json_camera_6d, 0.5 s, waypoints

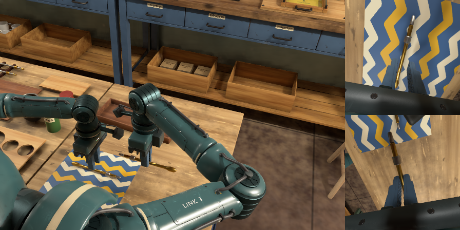R -72 124 925, -3 78 63, 33 -58 74, 7. L -239 145 1033, -4 77 63, -33 59 -74, 20. Base. Camera 816, 4 -77 -63
{"right": {"position": [-0.072, 0.124, 0.925], "rotation": [-0.942, -0.236, 0.239, 0.334, -0.585, 0.739], "gripper": 0.007}, "left": {"position": [-0.239, 0.145, 1.033], "rotation": [0.945, 0.235, -0.229, -0.326, 0.591, -0.738], "gripper": 0.020}, "base": [0.000, 0.000, 0.000]}

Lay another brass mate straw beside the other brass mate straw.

{"right": {"position": [-0.083, 0.120, 0.930], "rotation": [-0.942, -0.236, 0.239, 0.334, -0.585, 0.739], "gripper": 0.000}, "left": {"position": [-0.243, 0.136, 1.028], "rotation": [0.944, 0.236, -0.231, -0.328, 0.593, -0.735], "gripper": 0.024}, "base": [0.000, 0.000, 0.000]}
